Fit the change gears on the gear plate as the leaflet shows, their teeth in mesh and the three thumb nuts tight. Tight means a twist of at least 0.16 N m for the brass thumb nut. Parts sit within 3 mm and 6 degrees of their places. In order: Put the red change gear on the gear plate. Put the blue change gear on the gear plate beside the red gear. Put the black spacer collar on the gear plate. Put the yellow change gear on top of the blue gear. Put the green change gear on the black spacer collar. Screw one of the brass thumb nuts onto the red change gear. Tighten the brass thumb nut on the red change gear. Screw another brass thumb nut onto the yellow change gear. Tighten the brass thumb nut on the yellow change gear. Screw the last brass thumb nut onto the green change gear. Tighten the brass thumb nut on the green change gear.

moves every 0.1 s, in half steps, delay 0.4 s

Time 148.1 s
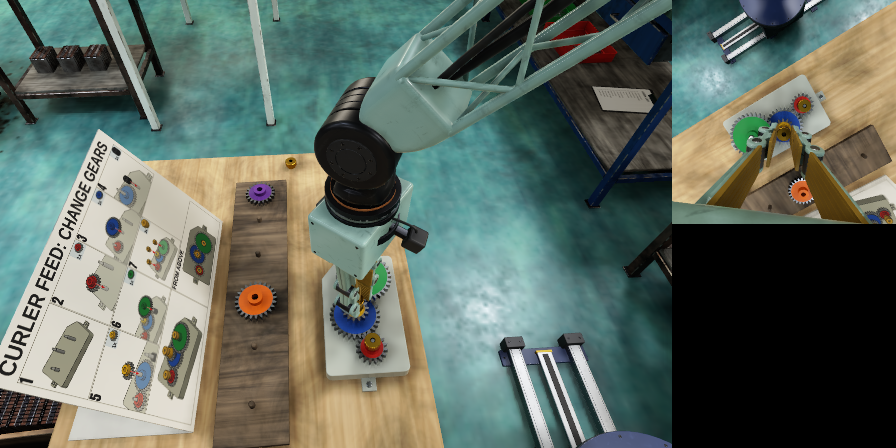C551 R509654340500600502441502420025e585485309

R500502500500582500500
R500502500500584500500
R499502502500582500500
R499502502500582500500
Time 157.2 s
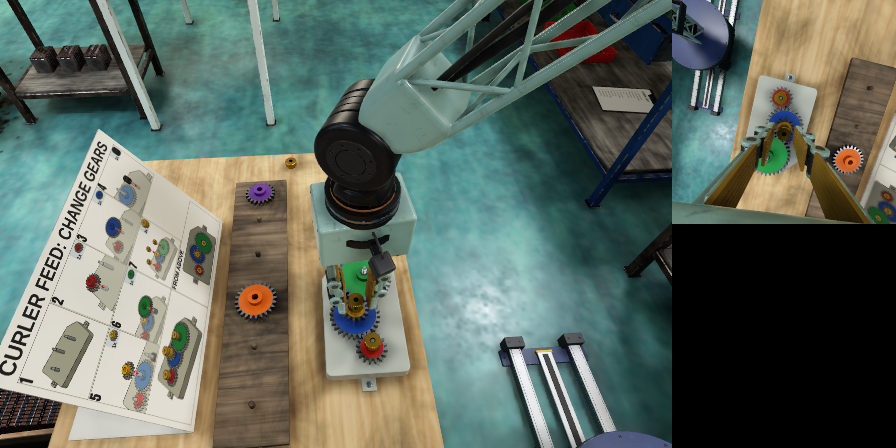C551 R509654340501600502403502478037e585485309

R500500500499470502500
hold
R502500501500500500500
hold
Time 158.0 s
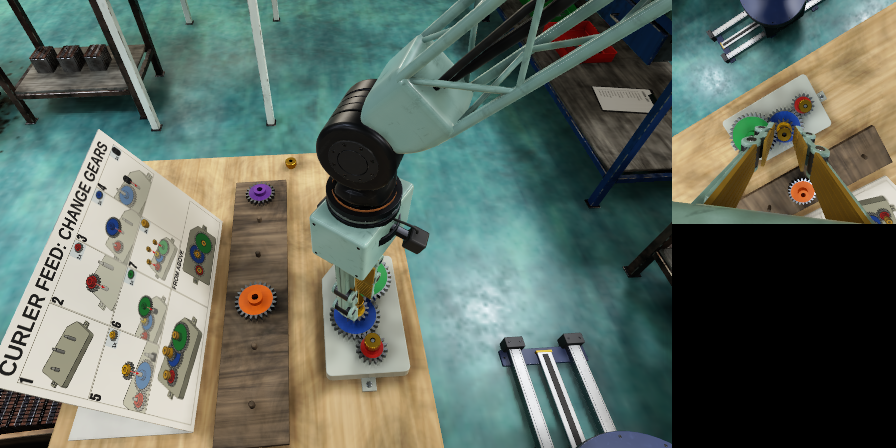C551 R509655340500600502441501419037e585485310

hold
hold
hold
R500500500500500500495
hold
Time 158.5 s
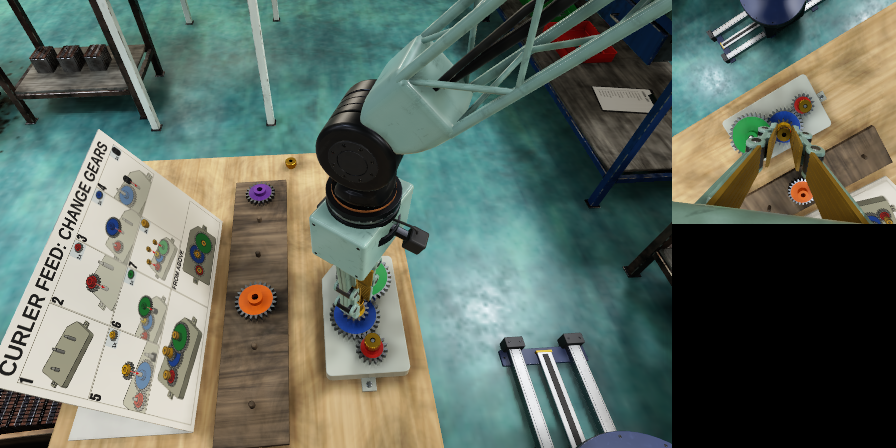C551 R509655340500600502441501419026e585485310

hold
R499500502500522500500
R500500500500546500500
R500500500500564500500
R500500500500576500500
R500500500500580500500
R502500501500580500500
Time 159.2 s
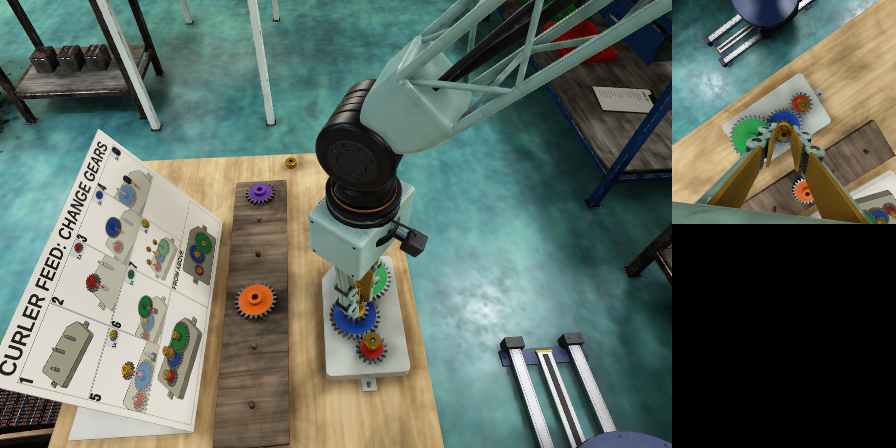C551 R509655340500600502436501423025e585485310

R500500503500582500500
R500500503500582500500
R502500501500582500500
R502500501501580498500
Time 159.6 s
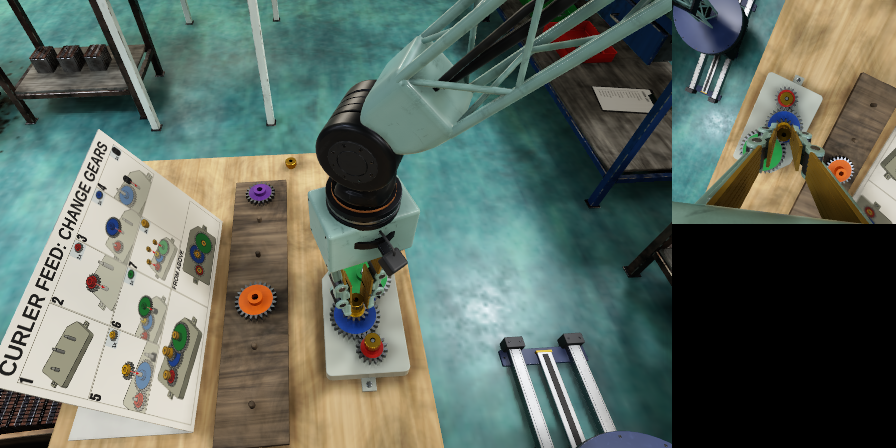C551 R509655340501600502403501475025e585485309

R502500501501582498500
R502500501500582500500
R502500501500582500500
R502500501500582500500
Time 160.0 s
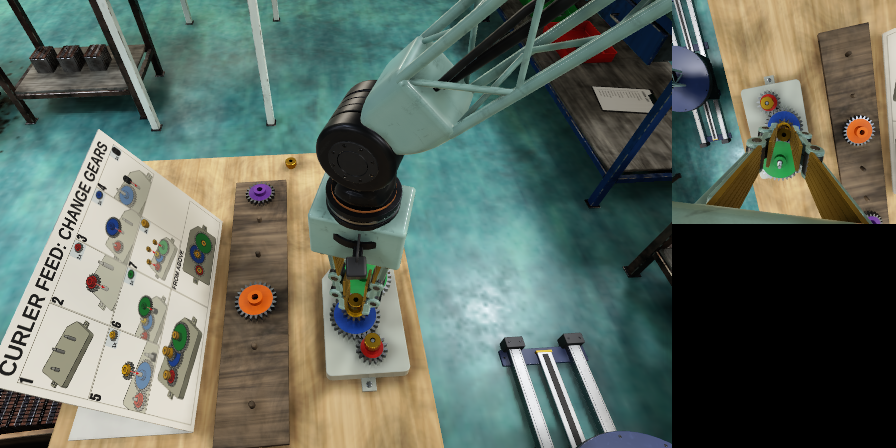C551 R509655340502600501407501536025e585485309

R502500501501580498500
R502500501500582500500
R503500500500582500500
R503500500500582500500
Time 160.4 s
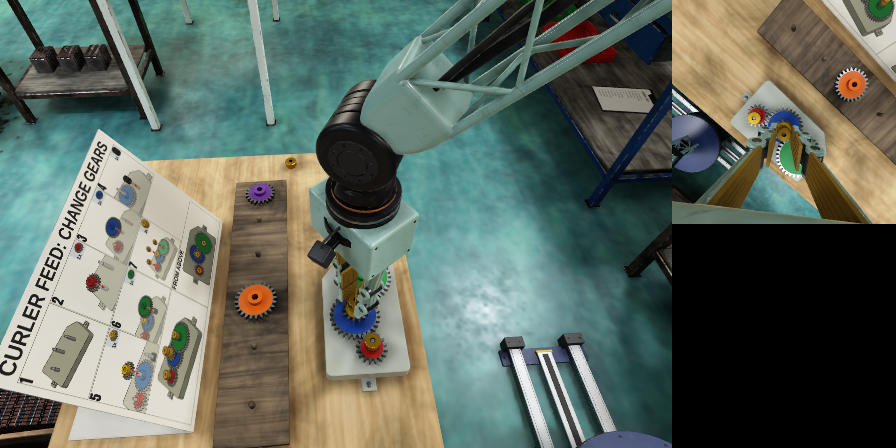C551 R508655340502600500445501584025e585485309

R503500500498582499500
R503500500498580499500
R503500500498580499500
R503500500500582500500
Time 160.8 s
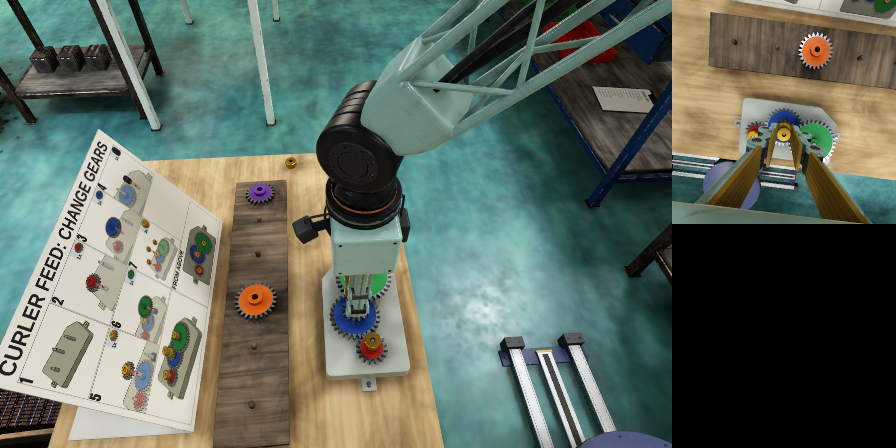C551 R508655340501600499504501600025e585485309

R503500500500582500500
R503500500498582499500
R503500500498582499500
R503500500500580500500
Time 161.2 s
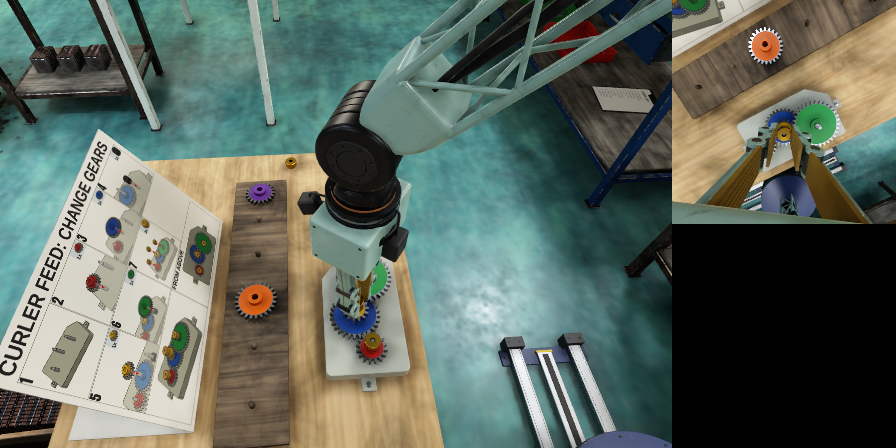C551 R508655340500600498561502579025e585485310

R501500498500580500500
R501500498498582499500
R501500498497582500500
R501500498500582500500
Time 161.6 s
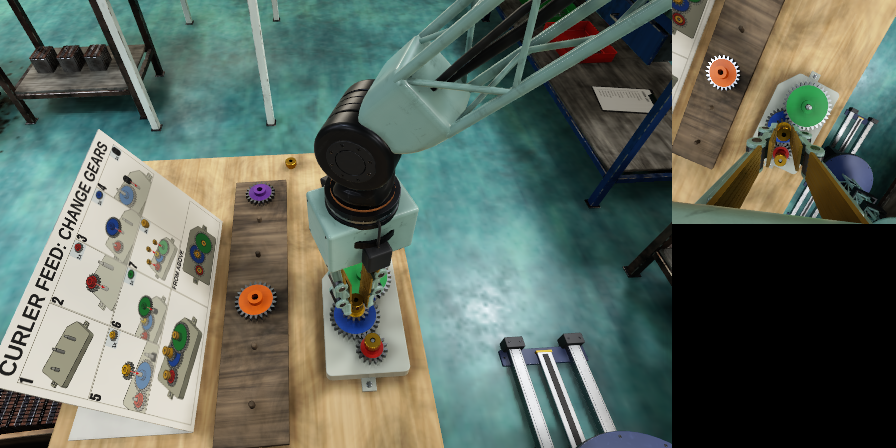C551 R508655341499600498596502528025e585485310

R501500498501580498500
R501500498500580500500
R501500498499582502500
R500500500499582502500
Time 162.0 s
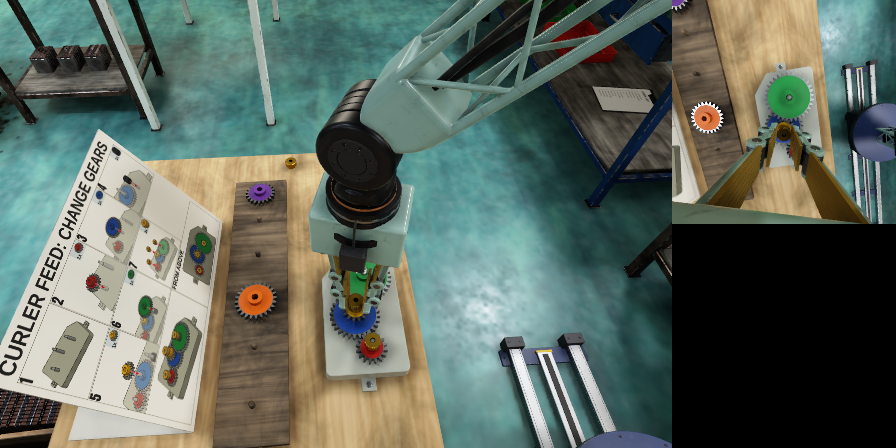C551 R508655341498600498597502474025e585485310

R500500500500582500500
R500500500500580500500
R500500500500578500500
R500500500500568500500
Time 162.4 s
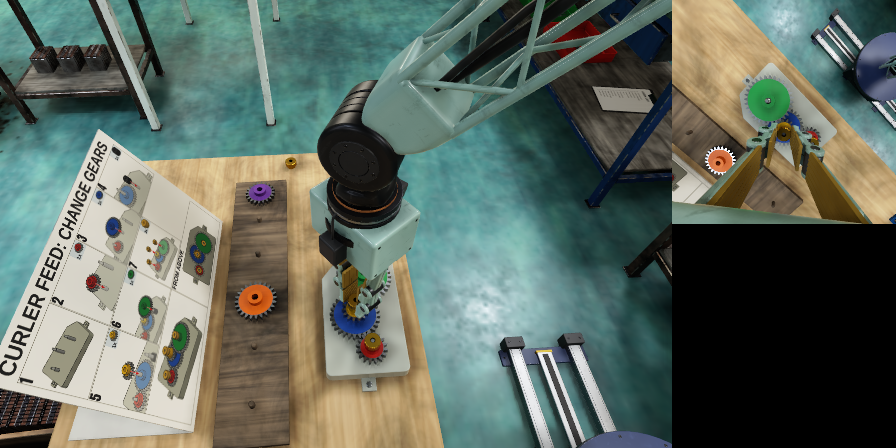C551 R509655341497600500557502418025e585485310

R500500500500554500500
R500500500500530500500
R500500500500510500500
hold
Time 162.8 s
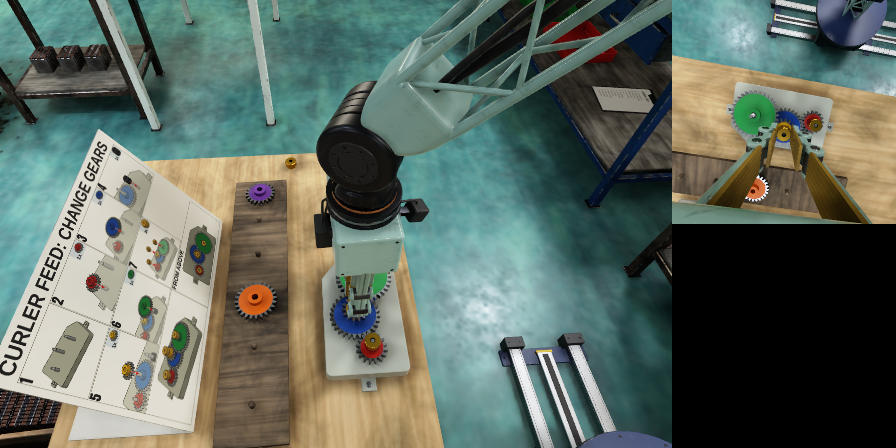C551 R509655341498600502508502400025e585485309

hold
R500500500500500500514
R500500500500500500511
hold
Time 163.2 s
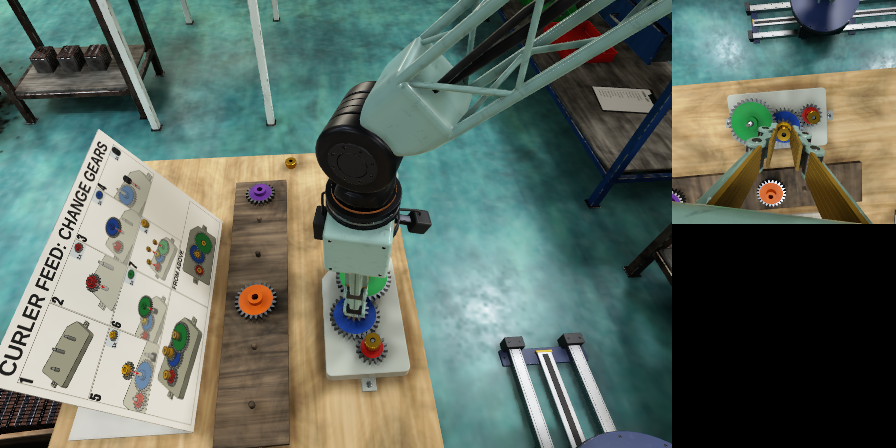C551 R509655341499600502482502402025e585485309

hold
hold
hold
hold
hold
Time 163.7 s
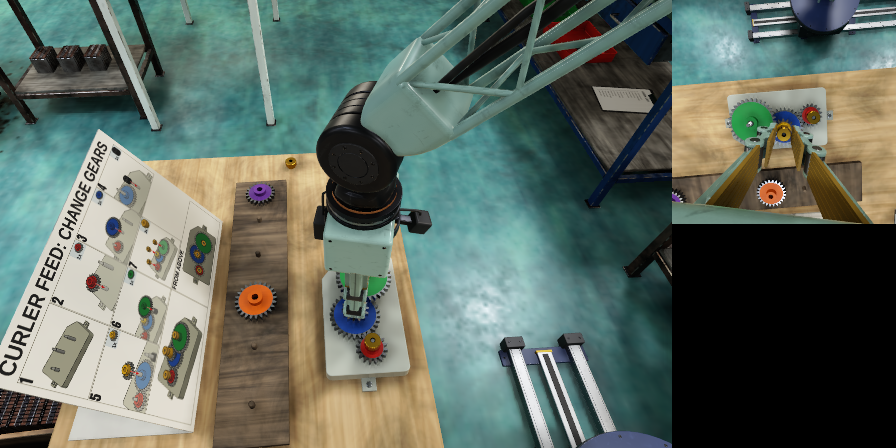C551 R509655341499600502482502402036e585485309

R500500500500478500500
R500500500500454500500
R500500500500436500500
R500500500500424500500
R500500500500420500500
R500500500500418500500
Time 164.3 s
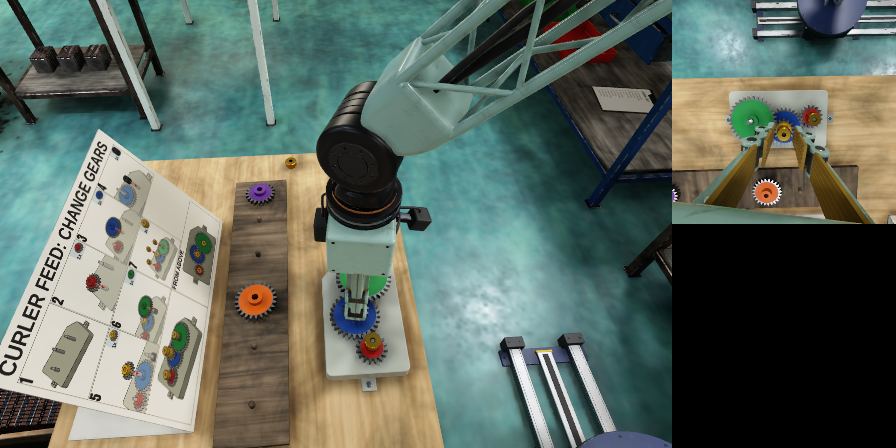C551 R509655341499600502488502401036e585485309

R499500502500418500500
R500500500500418500500
R500500500500418500500
R500500500500420500500
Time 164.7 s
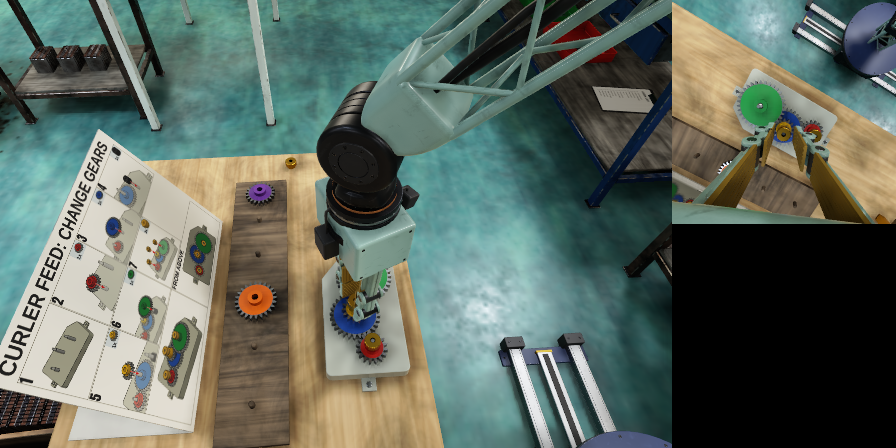C551 R509655341498600501548502412036e585485309

R500500500500420500500
R500500500500418500500
R500500500500418500500
R500500500500418500500
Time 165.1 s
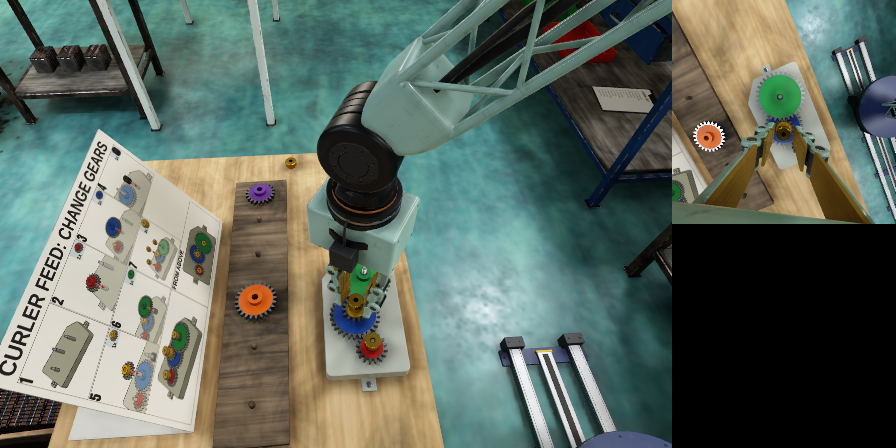C551 R509655341498600499590502457036e585485310

R500500500501420498500
R500500500501420498500
R500500500500420500500
R500500500500418500500
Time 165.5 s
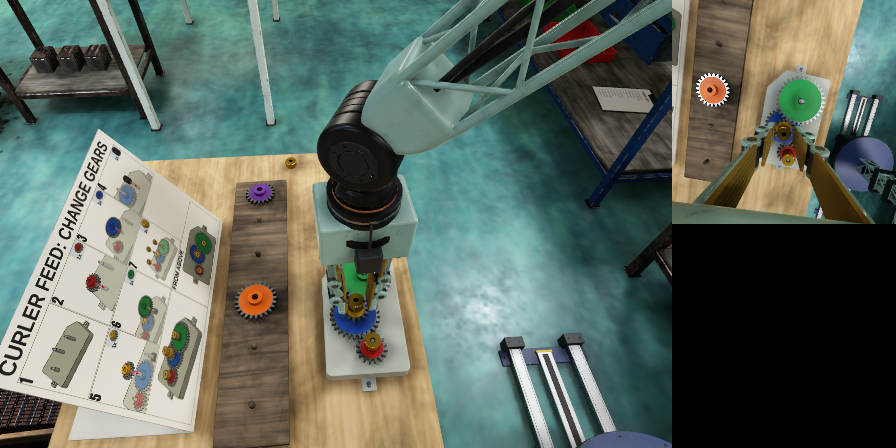C551 R508655341498600498598502518036e585485310

R500500500500418500500
R500500500500418500500
R500500500500420500500
R500500500500420500500
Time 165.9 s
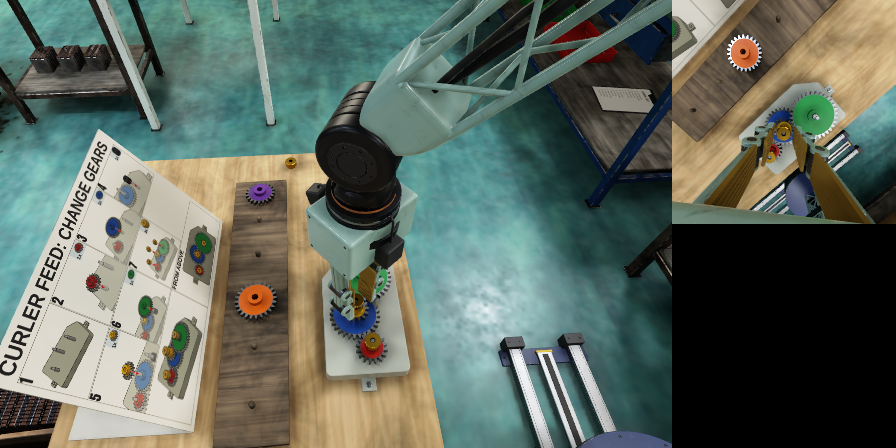C551 R508655340500600498575501566037e585485309

R500500500500418500500
R500500500500418500500
R500500500500418500500
R500500500500420500500
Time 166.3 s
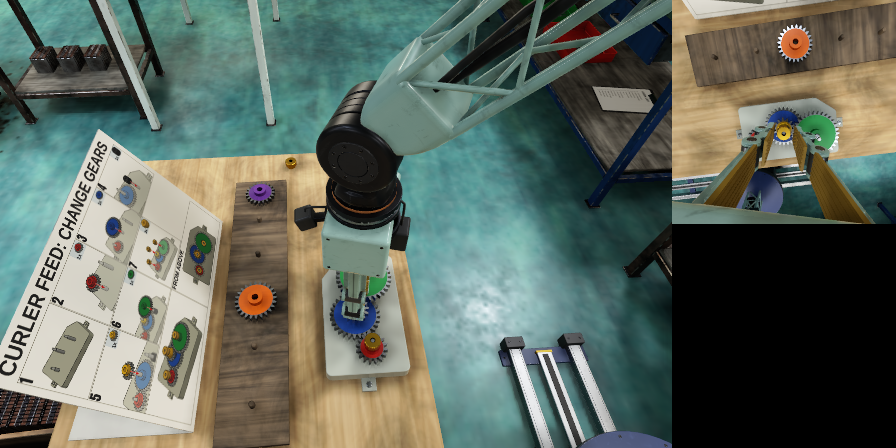C551 R508655340501600498515501599037e585485310

R500500500500420500500
R500500500500420500500
R500500500500418500500
R500500500500418500500
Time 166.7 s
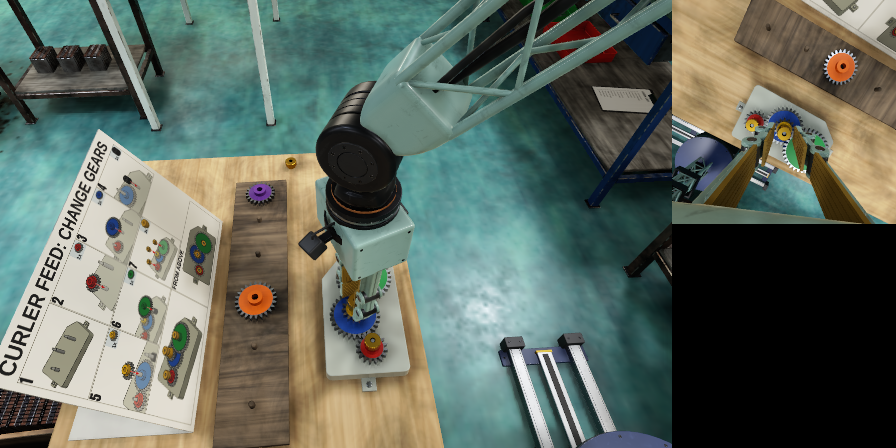C551 R509655340502600499454501589036e585485310

R500500500500418500500
R500500500500420500500
R500498500500420500500
R500500500500418500500
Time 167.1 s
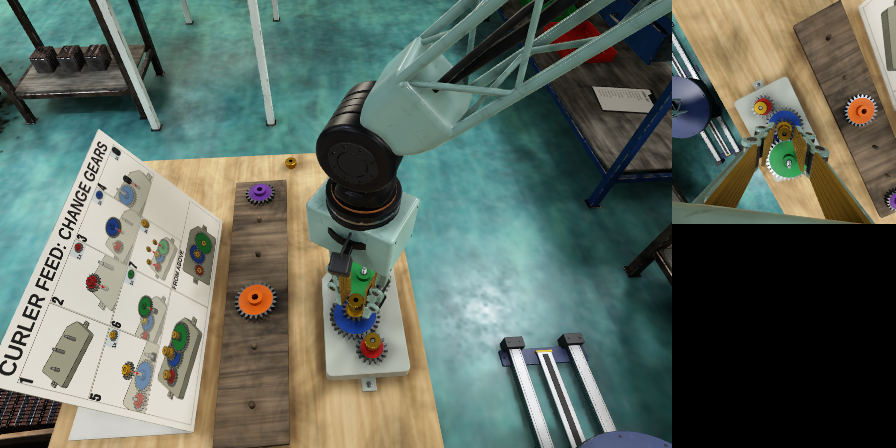C551 R509655340502600501411502546036e585485310

R500500500500418500500
R500500500500420500500
R500500500500422500500
R500500500500432500500
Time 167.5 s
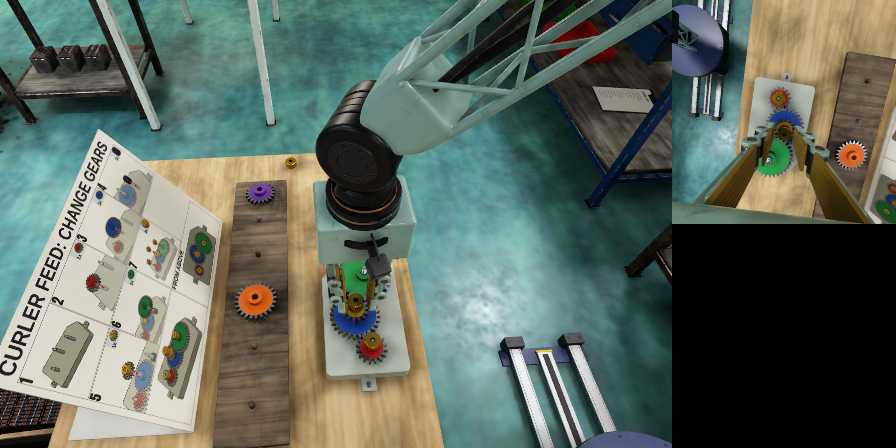C551 R509655340501600502400502493036e585485310

R500500500500446500500
R500500500500470500500
hold
R500500500500500500500
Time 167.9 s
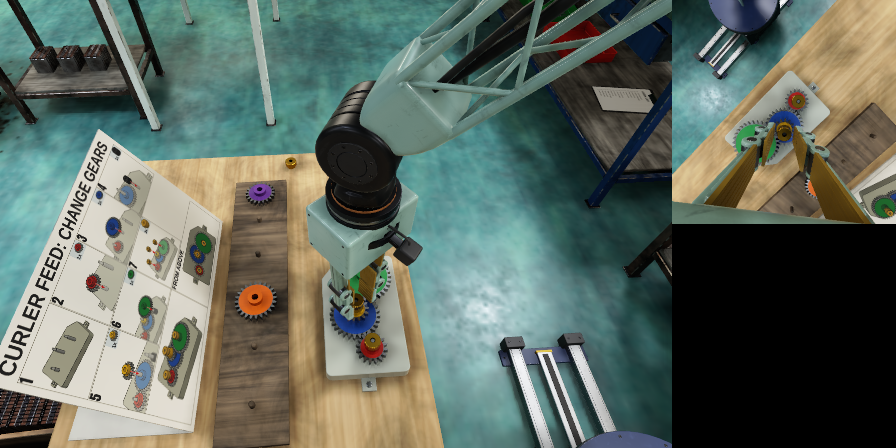C551 R509655340500600502427502432036e585485309

hold
R500500500500500500486
hold
hold
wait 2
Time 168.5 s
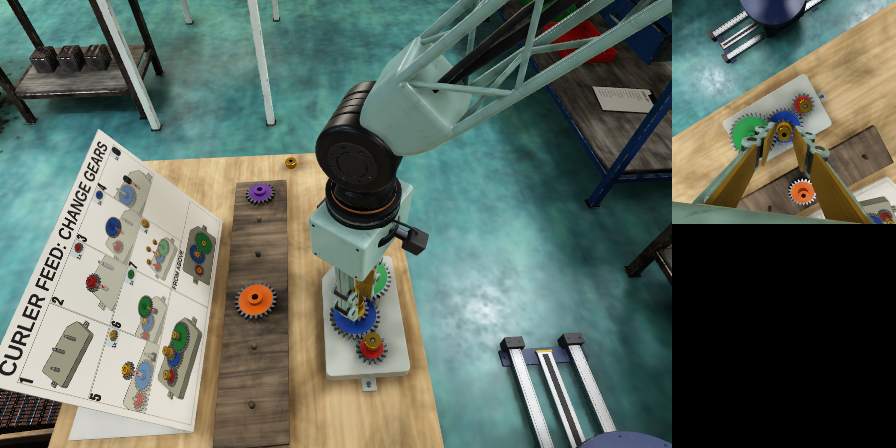C551 R509655340500600502441502419036e585485309

hold
R500500500500522500496
R500500500500546500500
R499500502500564500500
R499500502500576500500
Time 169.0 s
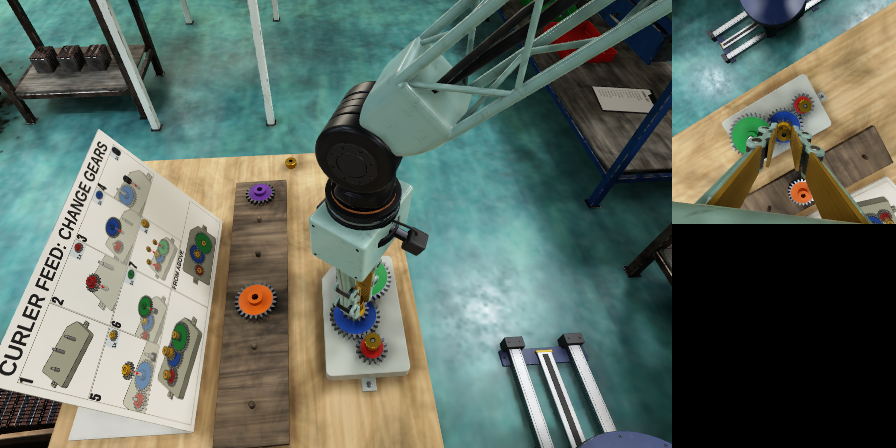C551 R509655340500600502441502419025e585485309

R500500503500580500500
R500500503500580500500
R502500501500582500500
R502500501502582501500
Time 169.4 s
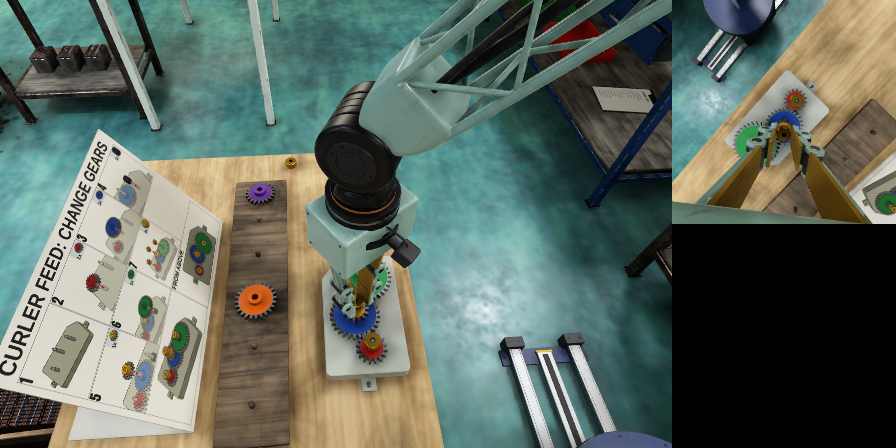C551 R509655340501600502415502447025e584485309

R502500501502582501500
R502500501501582498500
R502500501500582497500
R502500501500582500500
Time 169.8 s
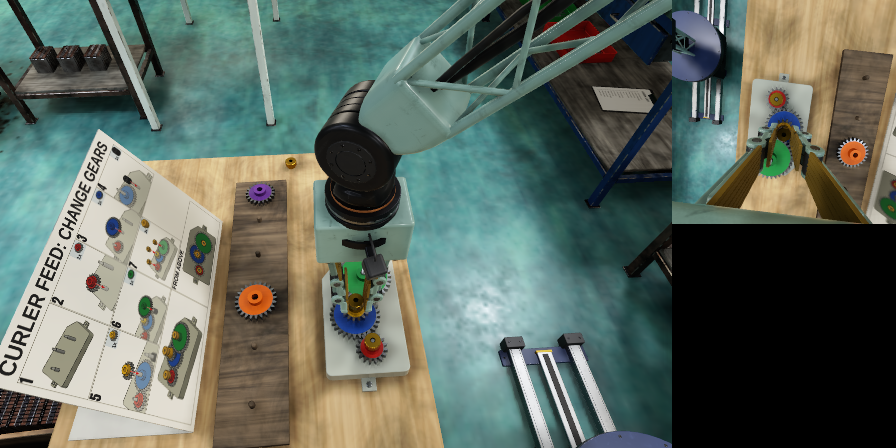C551 R509655340501600501400501506025e585485310

R502500501500580500500
R502500501500580500500
R502500501498582499500
R502500501500582500500
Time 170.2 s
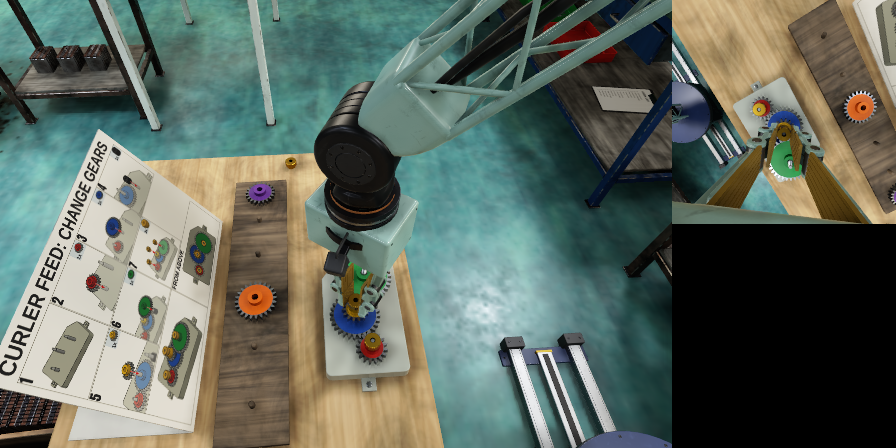C551 R509655340502600500418502557025e584485309

R500500500500582500500
R500500500500582500500
R502500501500582500500
R502500501500582500500
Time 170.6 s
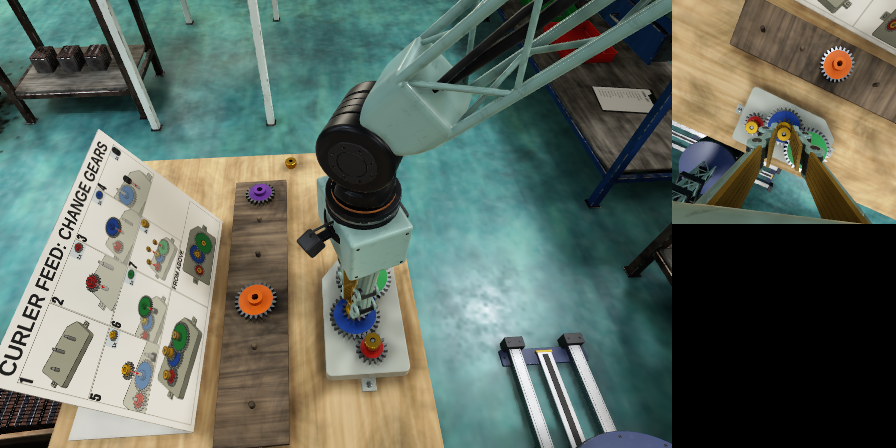C551 R508655340502600499473502596025e585485310

R500500500500580500500
R500500500498582499500
R500500500498582499500
R502500501500580500500
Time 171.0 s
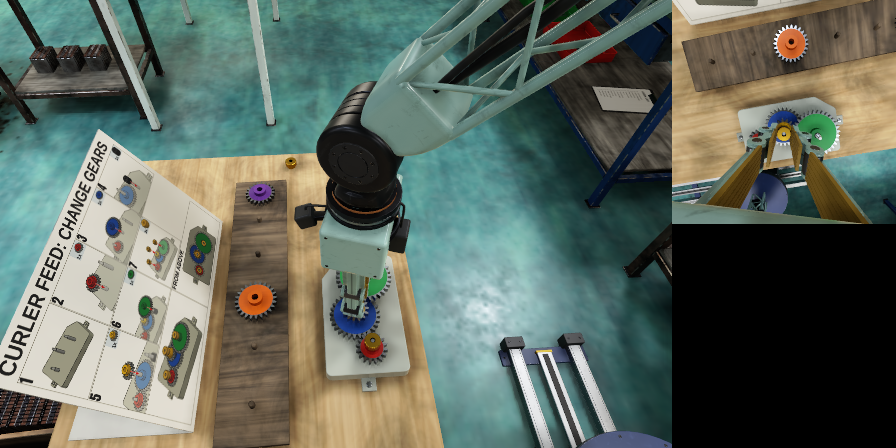C551 R508655340501600498527502596025e585485310

R502500501502580501500
R500500500500580500500
R500500500498582499500
R501500498500582500500
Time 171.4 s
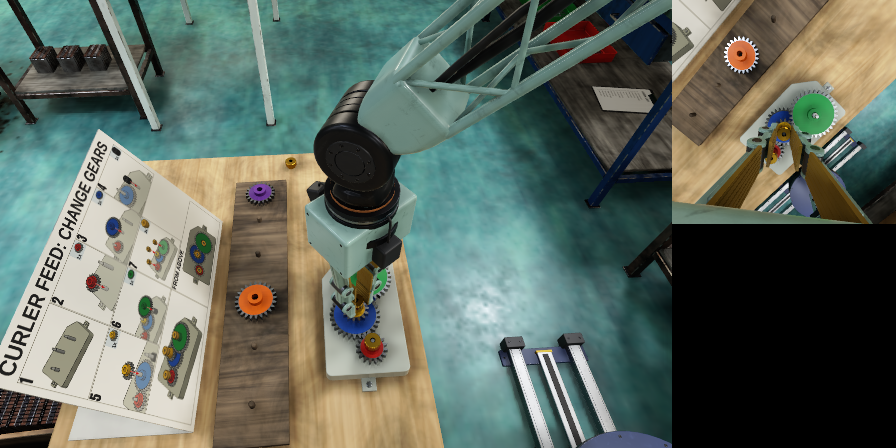C551 R508655340500600497583502556025e584485310

R501500498502582501500
R501500498500582500500
R500500500498580499500
R500500500498582499500
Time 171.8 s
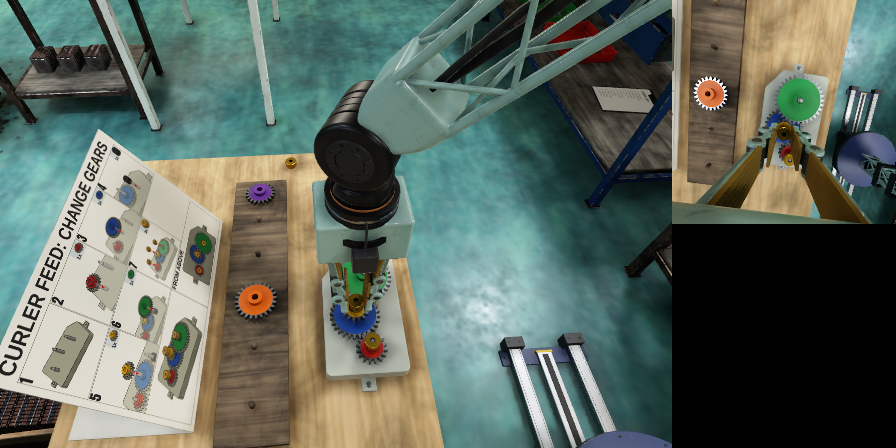C551 R508655341499600498600501498025e584485310

R501500498500580500500
R501500498500582500500
R501500498500582500500
R500500500500580500500
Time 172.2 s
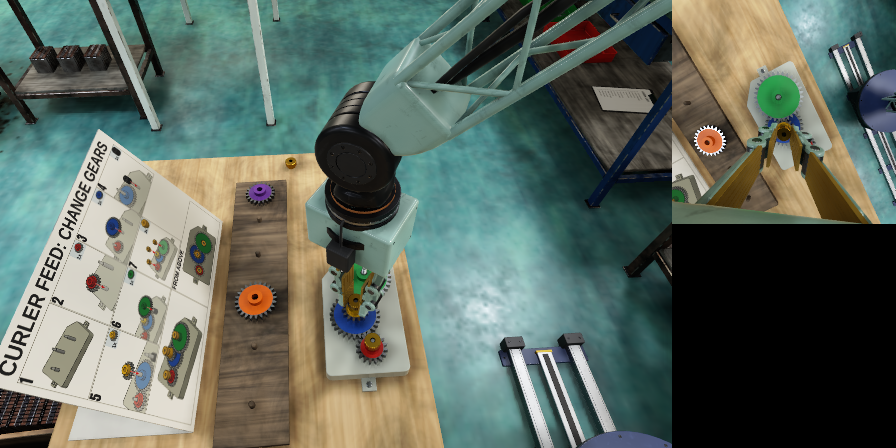C551 R509655341498600500580501440025e584485310

R501500498500578500500
R500500500500568500500
R500500500500554500500
R500500500500530500500
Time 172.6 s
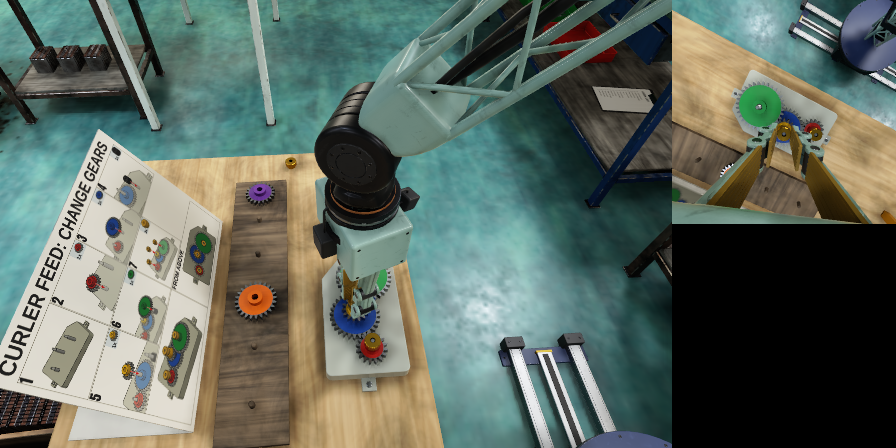C551 R509655341498600501537502407025e584485310

hold
hold
R500500500500500500514
R500500500500500500512
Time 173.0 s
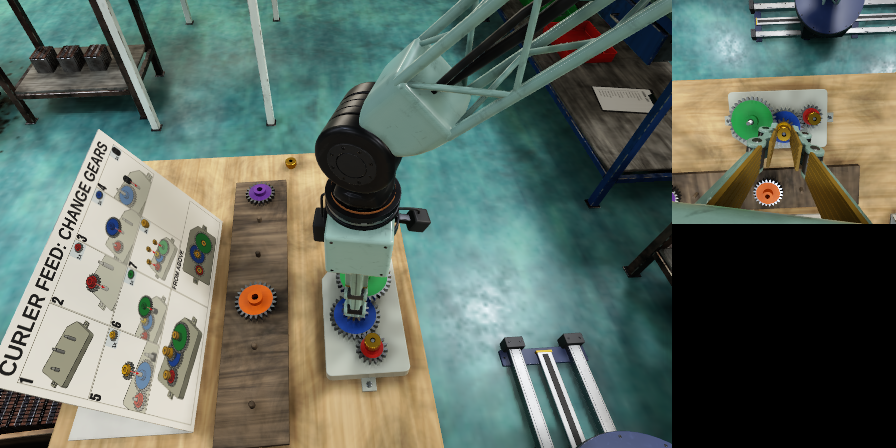C551 R509655341499600502486502401025e584485310

hold
hold
hold
hold
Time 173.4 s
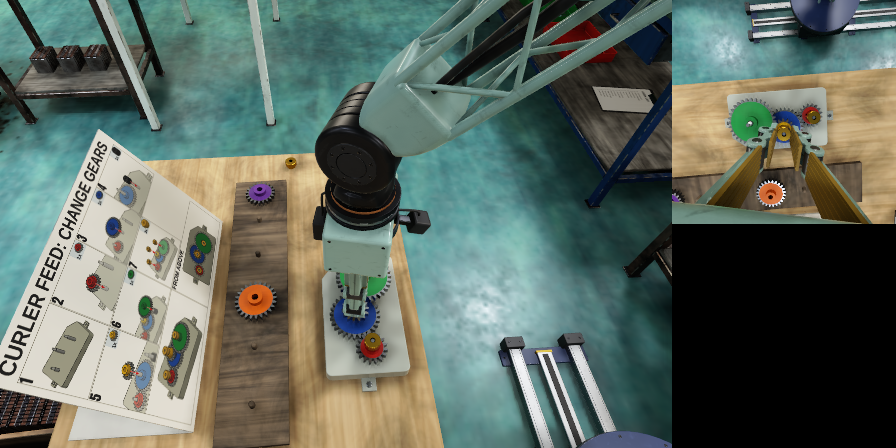C551 R509655341499600502482502402025e584485310

R500500500500478500500
R500500500500456500500
R500500500500436500500
R500500500500424500500
R500500500500420500500
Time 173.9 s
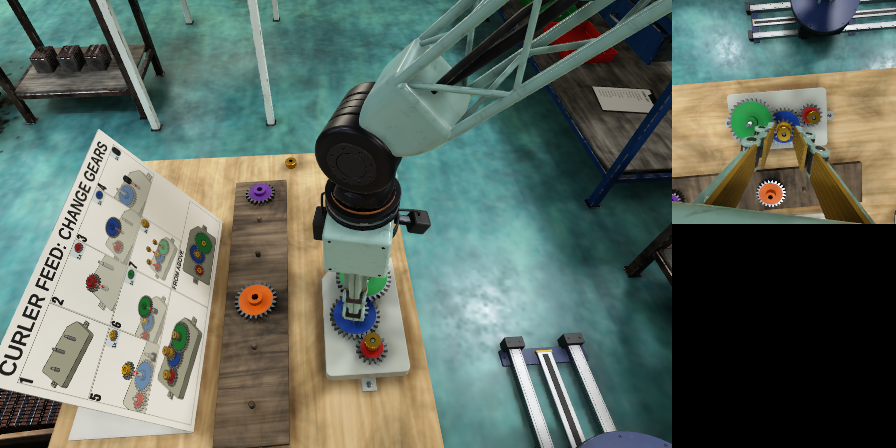C551 R509655341499600502484502401037e584485310

R500500500500418500500
R500500500500418500500
R500500500500418500500
R500500500500418500500
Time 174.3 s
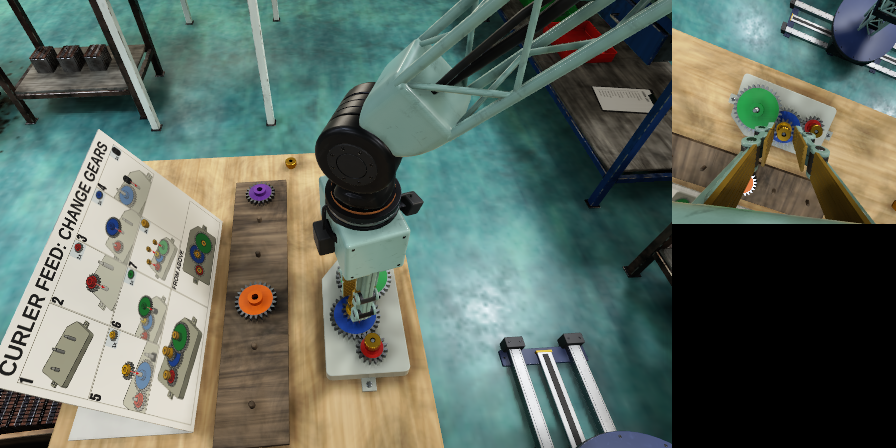C551 R509655341498600501534502406037e584485310

R500500500500420500500
R500500500500420500500
R500500500500420500500
R500500500500418500500
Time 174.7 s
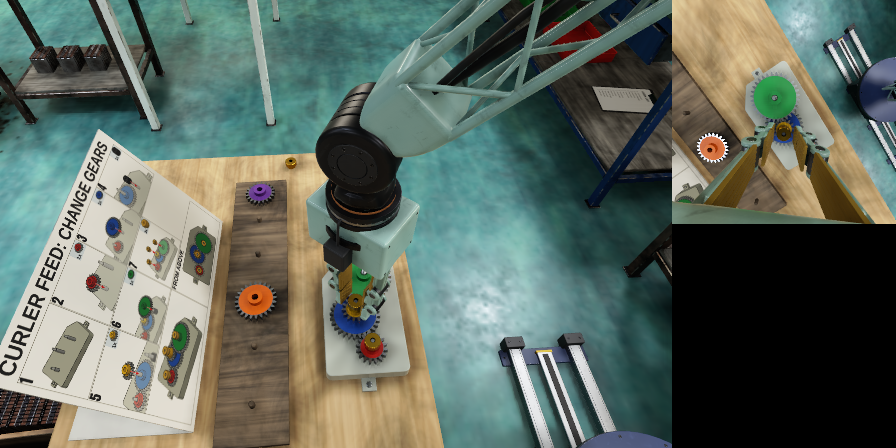C551 R509655341498600500583502444037e584485309

R500500500500418500500
R500500500500418500500
R500500500500418500500
R500500500500420500500
